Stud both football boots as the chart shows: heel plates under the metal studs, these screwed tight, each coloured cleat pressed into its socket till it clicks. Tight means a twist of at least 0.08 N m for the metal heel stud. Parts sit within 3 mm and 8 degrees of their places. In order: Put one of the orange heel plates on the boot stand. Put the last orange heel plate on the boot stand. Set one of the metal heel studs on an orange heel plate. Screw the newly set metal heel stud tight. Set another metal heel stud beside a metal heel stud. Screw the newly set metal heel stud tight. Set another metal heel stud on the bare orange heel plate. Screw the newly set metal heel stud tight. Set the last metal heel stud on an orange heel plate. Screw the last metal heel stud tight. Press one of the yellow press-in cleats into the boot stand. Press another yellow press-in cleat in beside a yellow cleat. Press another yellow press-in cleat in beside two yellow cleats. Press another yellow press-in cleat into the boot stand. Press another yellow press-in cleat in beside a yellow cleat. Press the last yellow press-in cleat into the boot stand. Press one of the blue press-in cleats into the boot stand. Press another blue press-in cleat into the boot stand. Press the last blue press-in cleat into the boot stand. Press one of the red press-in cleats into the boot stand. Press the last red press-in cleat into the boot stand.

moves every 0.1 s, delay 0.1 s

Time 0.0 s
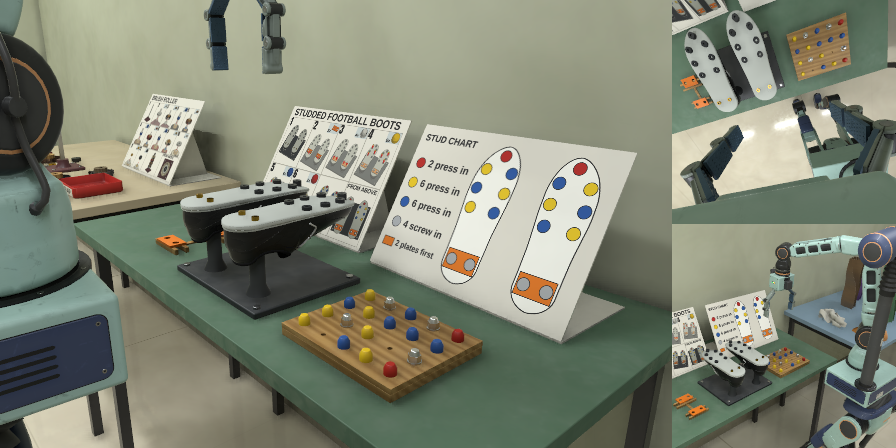C518 R468509455500600500562500421138e434422376

hold
B500501500
B500505500
B501510500
B502515500
B502519500
B502523500
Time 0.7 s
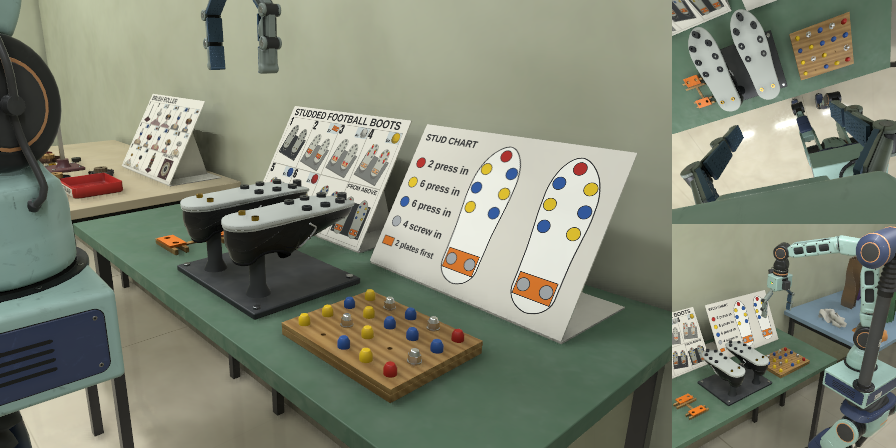C518 R466509458500600500562500421138e432422379

B502527500
B502530500
B503533500
B503534500
B503536500
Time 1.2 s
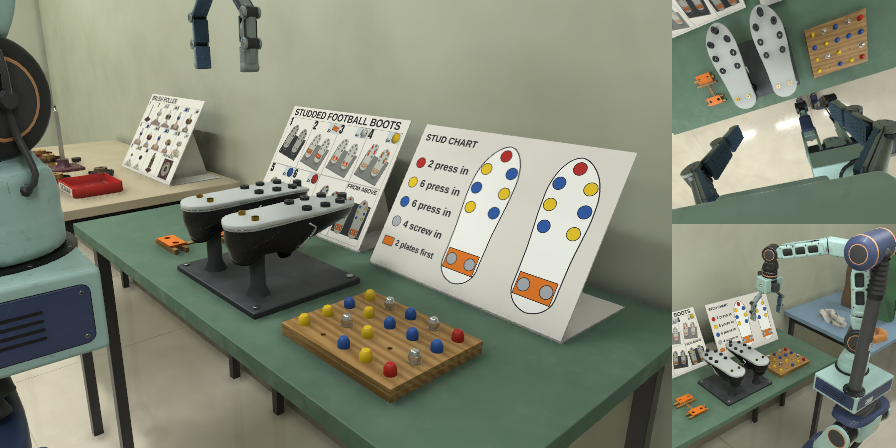C518 R458509471500600500562500421138e424422392

B503536500
B503536500
B503536500
B503534500
B503532500
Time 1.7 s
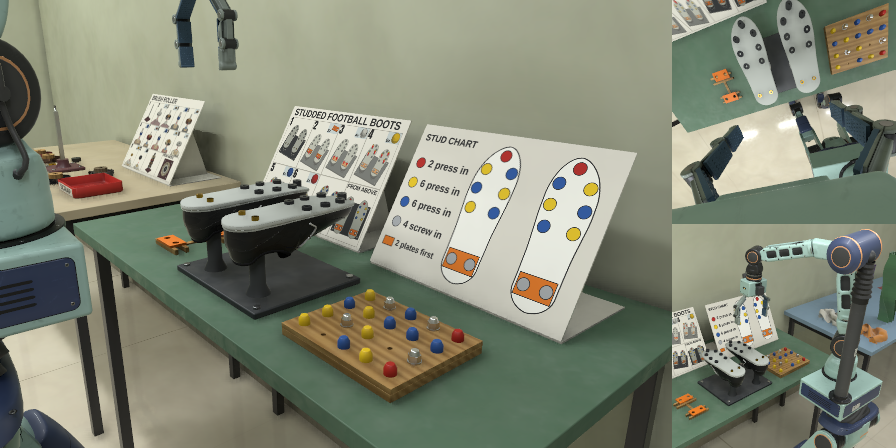C518 R447509488500600500562500421138e413422409

B503529500
B502526500
B502523500
B502519500
B501514500
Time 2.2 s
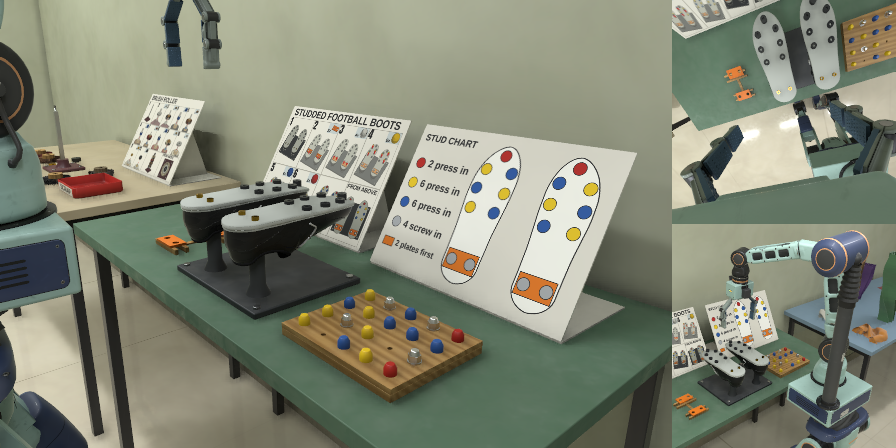C518 R438509501500600500562500421138e404422422

B501509500
hold
hold
hold
hold
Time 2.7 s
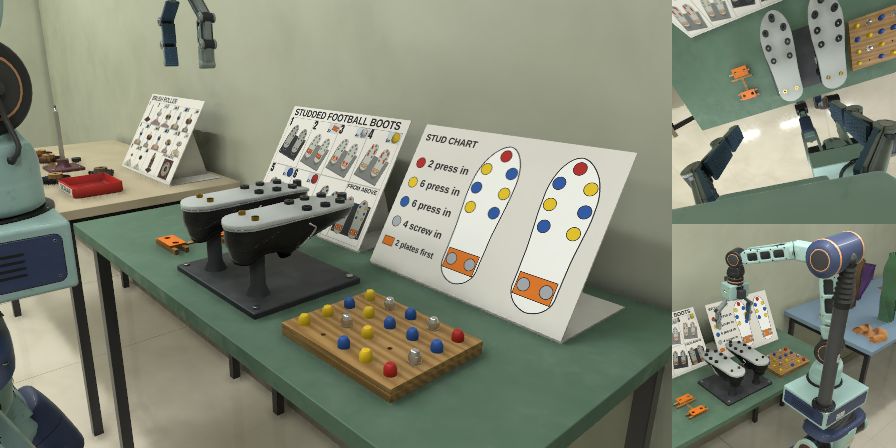C518 R436509505500600500562500421138e402422425

hold
hold
R499504504
R497512512
R495522522
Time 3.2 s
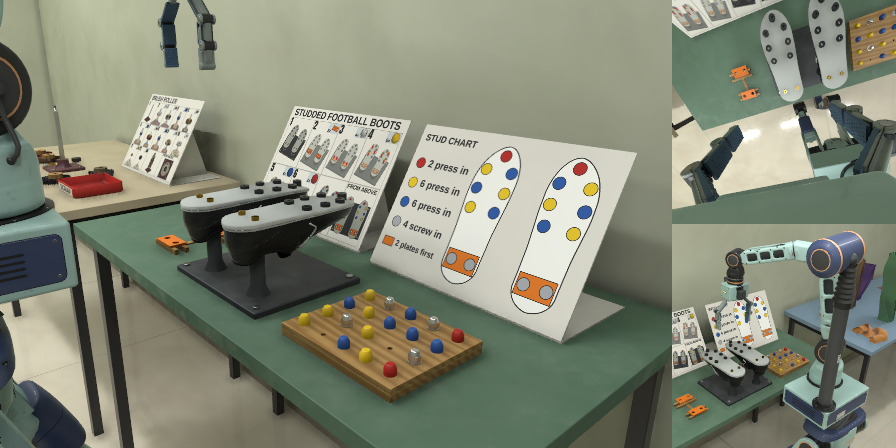C518 R435511507500600500562500421138e403422428

R491532530500499500500
R487542536
R482550539501499500500e505515543
R478555539501499500500e501518545
R474559537501499500500e500521546
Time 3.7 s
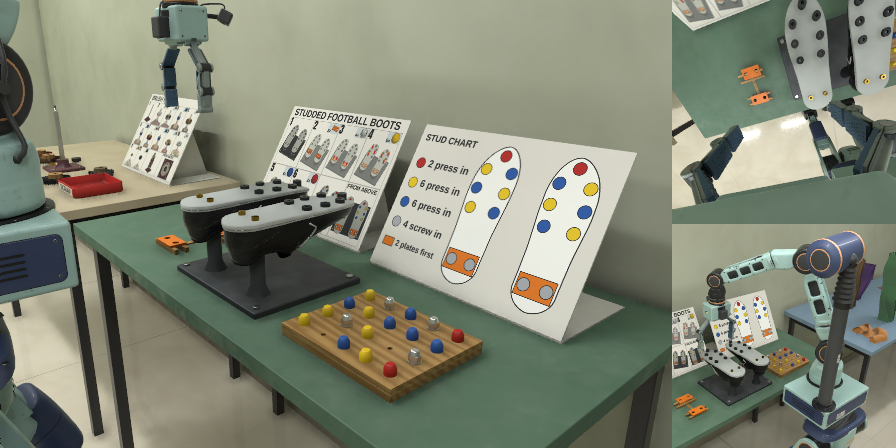C518 R427535526499600499563500422138e407429449

R473559533501499500500e498523543
R473555526e495522537
R475548519502499499500e493520530
R480538513e493516522
R487525508e495511514
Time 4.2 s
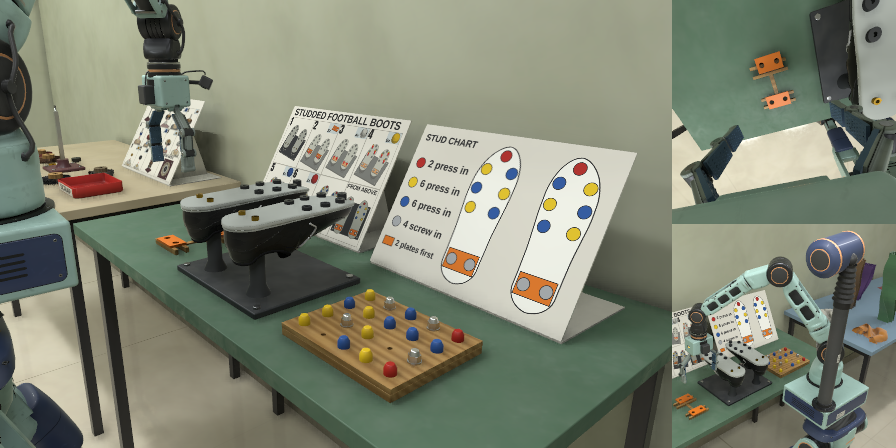C518 R414561538500600499564499423138e405440466

R494512504
R498503501
hold
R500500500
hold
R499505500500499500460
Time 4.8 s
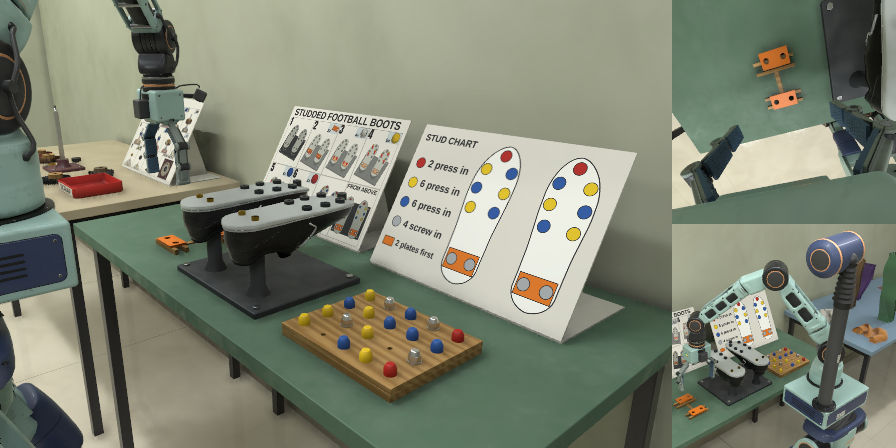C518 R412566540500600500564500423138e403443470

R497516499500499500460
R496530499500500500460
R497541499500500500460
R498542499500499500466
R499533500
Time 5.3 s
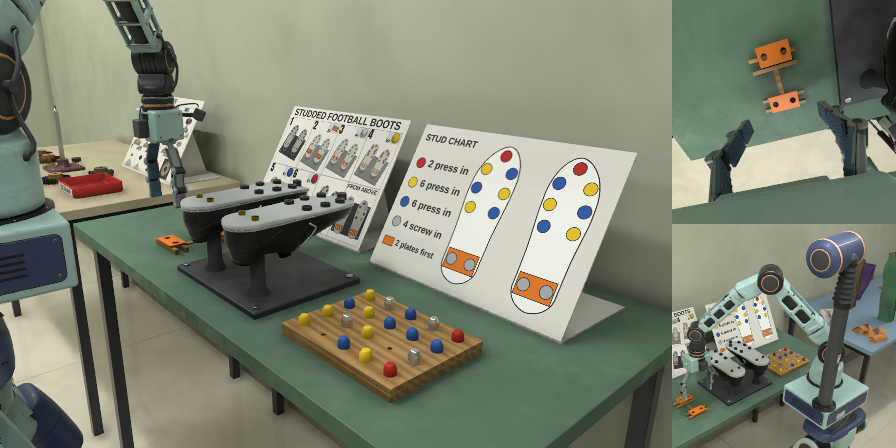C518 R410581539500600500565500424094e403450478

R500522500
R501512501
R501506501
R500503501
R500502500
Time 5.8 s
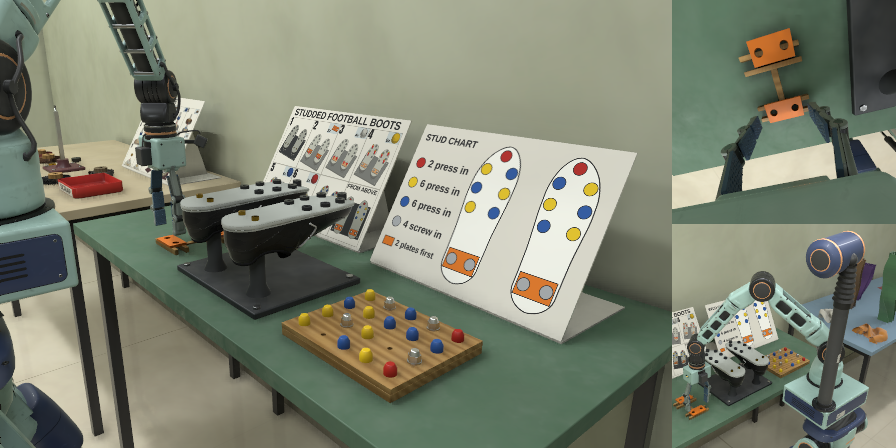C518 R410590539500600500565500424082e404454481

hold
hold
hold
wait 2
R501508499
R502516499500501500500
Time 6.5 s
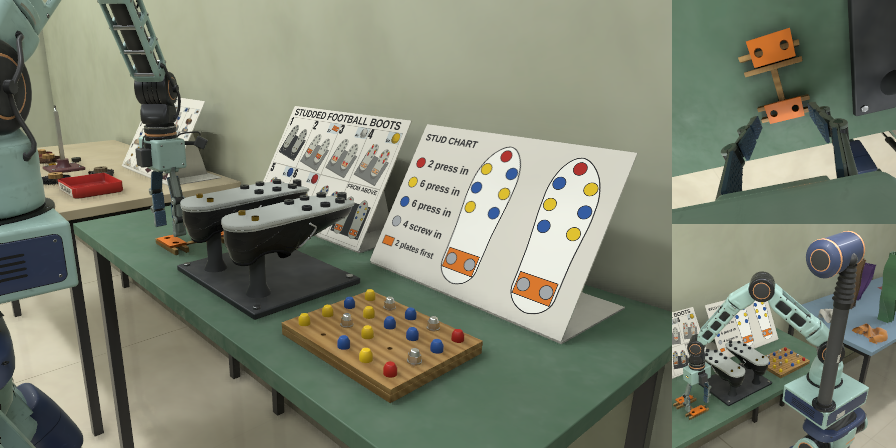C518 R410590540500600500565500424082e404455481

R501516500
R500509501
R500504500
R500501500
hold
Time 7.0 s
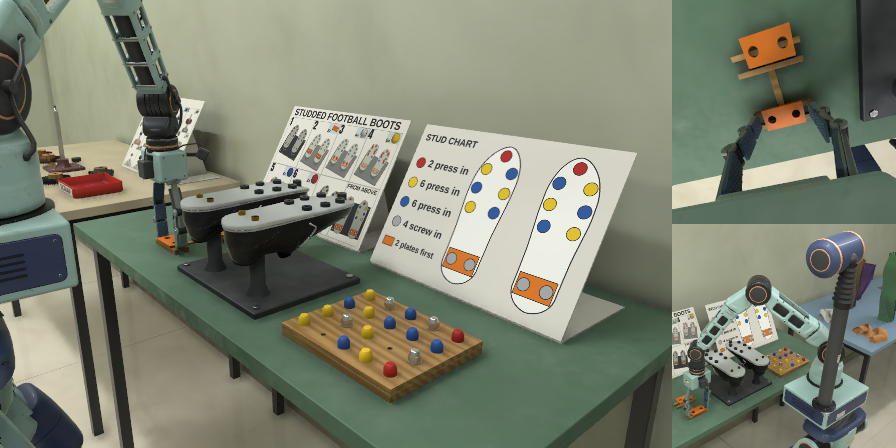C518 R411596539500600500565500424082e404458484

hold
R500500500500500500460
R500500500500500500460
R500500500500500500460
R500500500500500500460
R500500500500500500490
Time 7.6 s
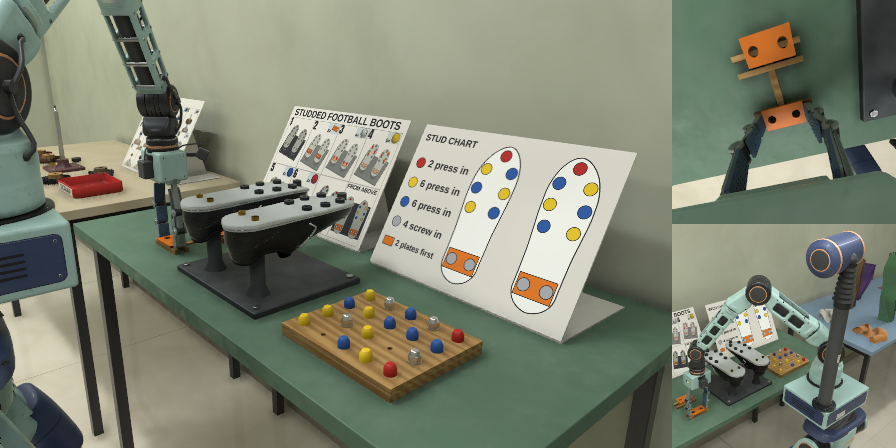C518 R411596539500600500565500424067e404458484

R500500500500500500490
R500500500500500500490
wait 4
R500493500
R500484499
R502472497
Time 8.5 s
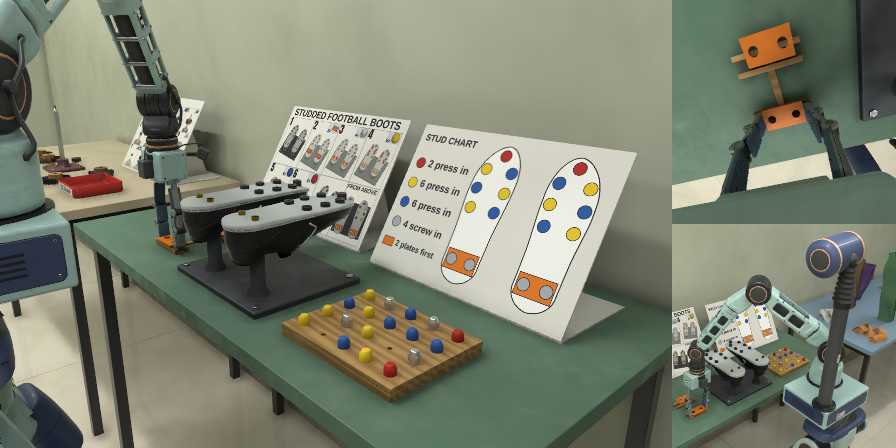C518 R411594539500600500565500424066e404456483

R504463495
R508455490
R511453484
R514454480
R517456478
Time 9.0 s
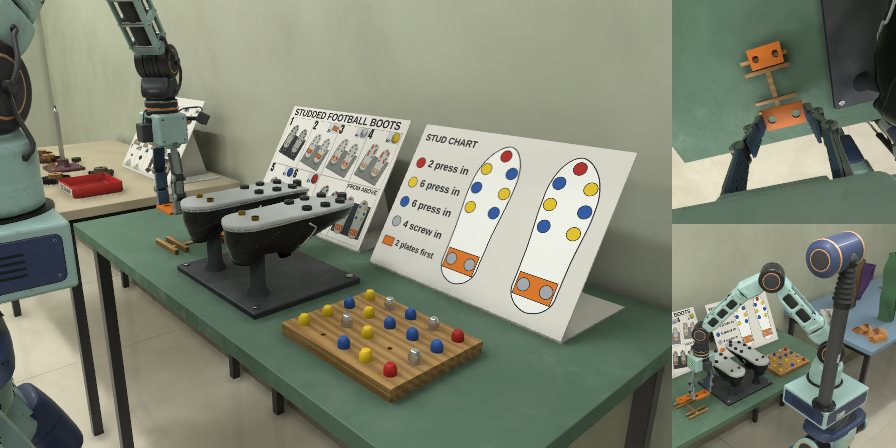C518 R415572534500600501565501424066e405441468

R520461473
R522468468
R525475463
R527484461
R530495459
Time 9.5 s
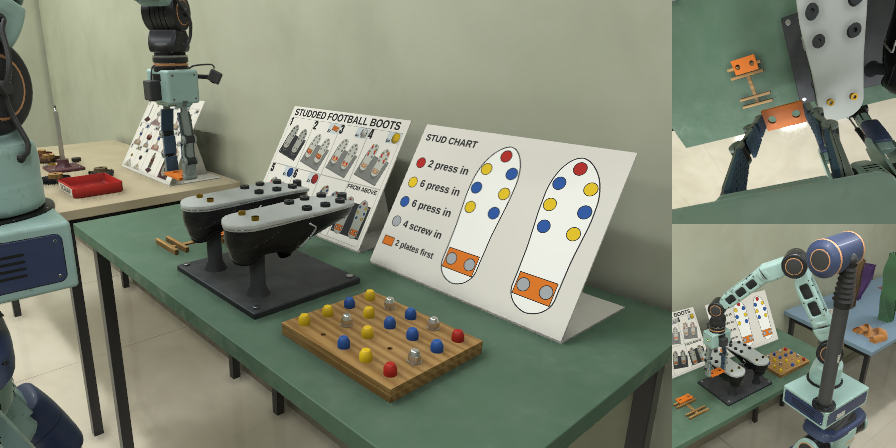C518 R427554517500600501565501424066e407429448

R530504462
R524509471
R515509481
R508509490
R503507497
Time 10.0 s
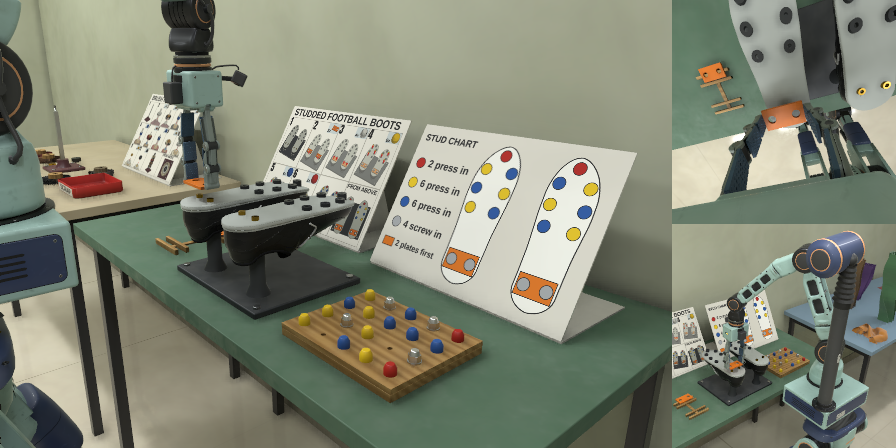C518 R439556501500600500565500424066e410428443

R501505499
R501503500
hold
R500500500
hold
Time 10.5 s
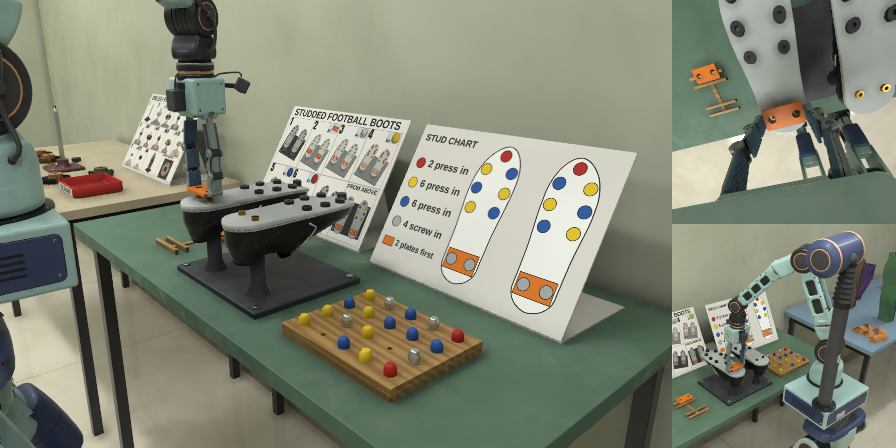C518 R440558501500600500565500424066e411428444

hold
hold
R500502500
R500504499
R500506499
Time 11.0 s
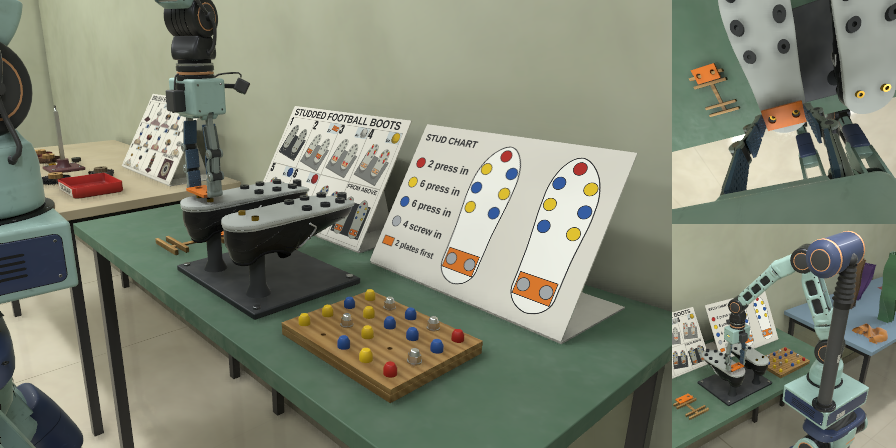C518 R440559501500600500565500424066e411428444

R500506500
R500505500
R500504500
hold
R500501500
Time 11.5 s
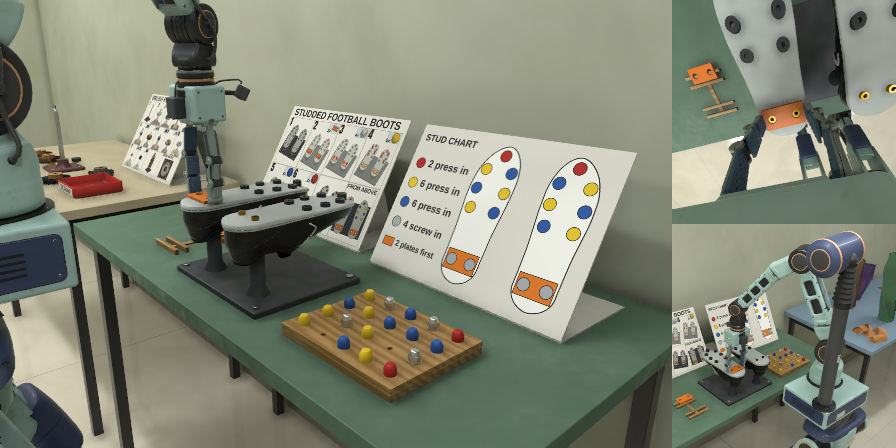C518 R440562500500600500565500424066e412429446

hold
hold
R500500500500500500514
R500500500500500500513
hold
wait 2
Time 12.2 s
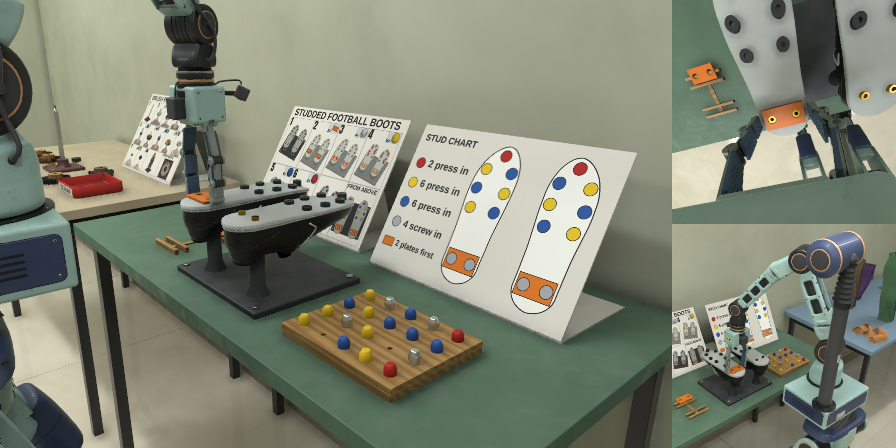C518 R440562500500600500565500424080e412429446

hold
R500489500
R499480503
R497483520500500500505
R495492539
R493497550
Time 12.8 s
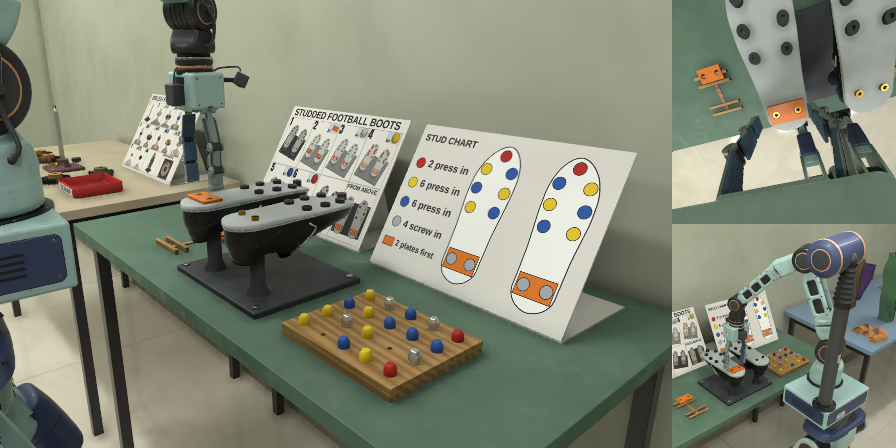C518 R439556504500600501565500424083e410428444

R493498552500500500497
R493503552
R494511551
R494520550
R494528546
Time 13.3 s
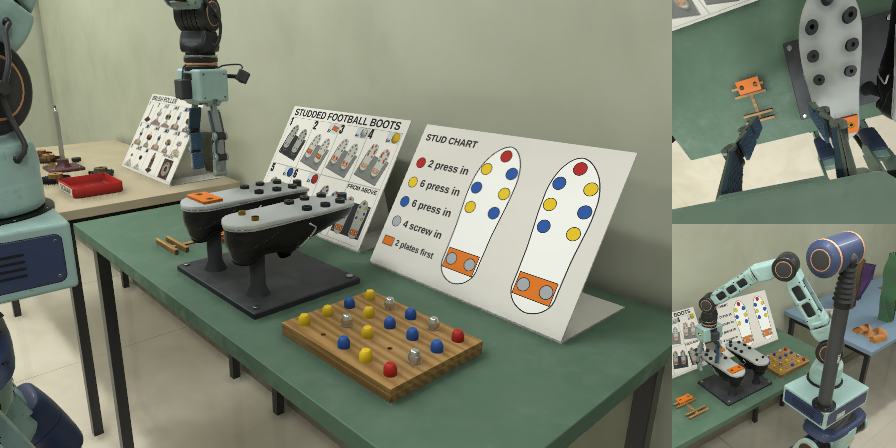C518 R435557532500600499565499424082e412438463

R495536540
R497542533
R498547526
R498547519
R498539511
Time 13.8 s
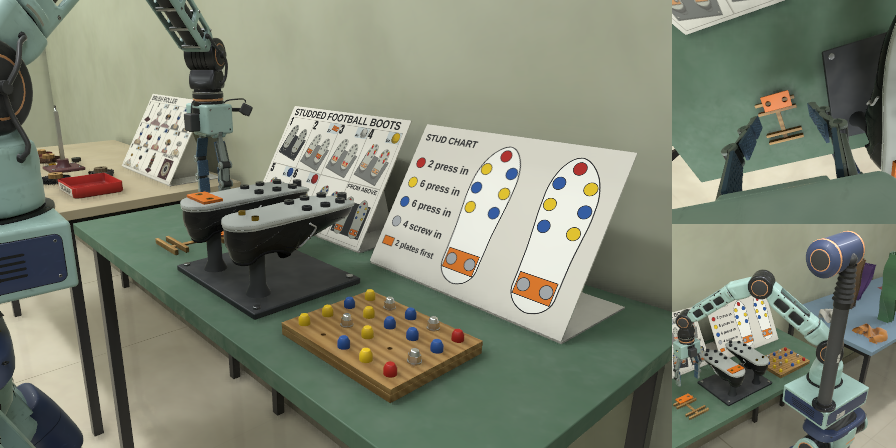C518 R432580553500600499565499424082e414462485

R499527505
R500516501
R500509500
R501504500
R501502500
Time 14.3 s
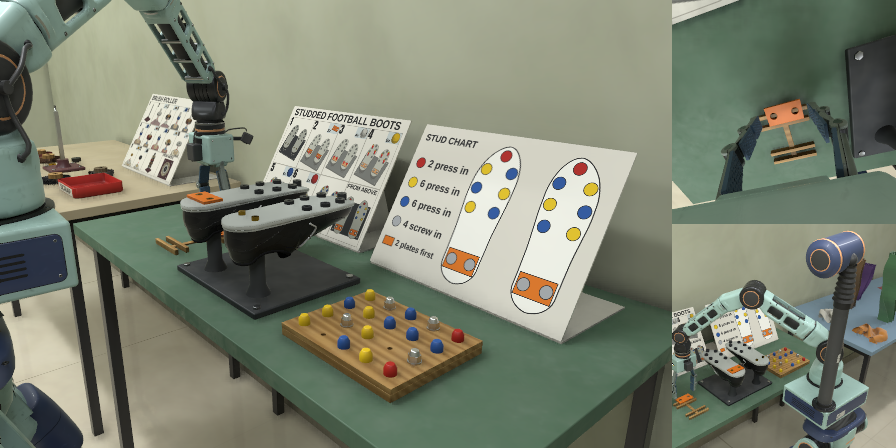C518 R432591556500600500565500424082e415467488

hold
hold
hold
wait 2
R497501498
R495503497
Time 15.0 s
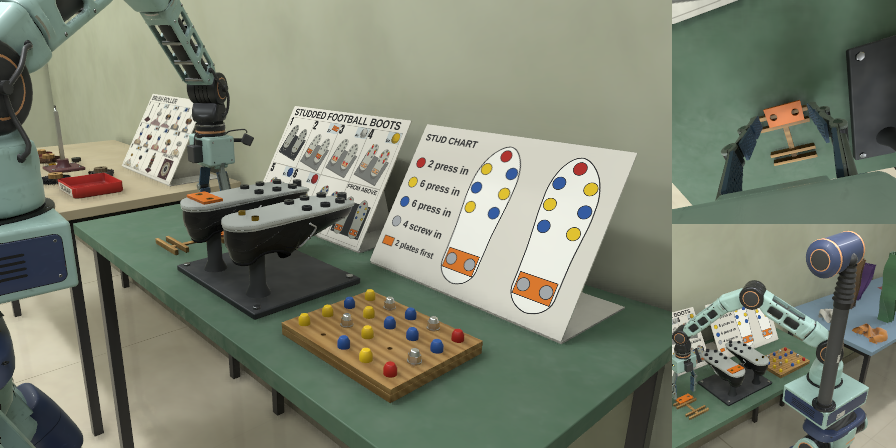C518 R432591555500600500565500424081e415467488

R496507499
R499510501
R501510500
R501508499
R500505499
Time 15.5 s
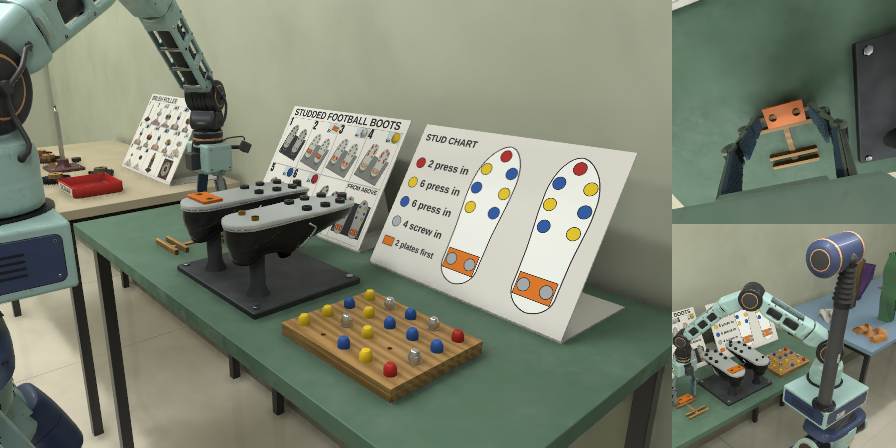C518 R431596555500600500565500424082e415469489

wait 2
R500500500
R500500500500500500460
R500500500500500500460
R500500500500500500460
R500500500500500500460
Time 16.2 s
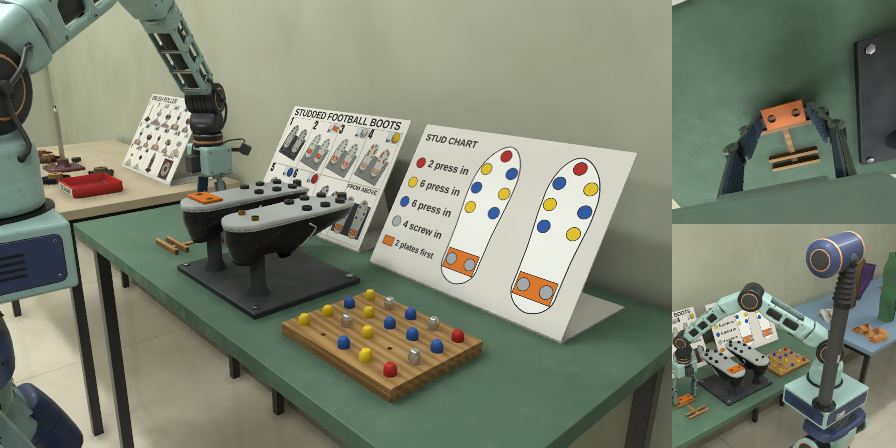C518 R431596555500600500565500424068e415470489

R500500500500500500490
R500500500500500500490
R500500500500500500490
hold
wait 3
R500493500
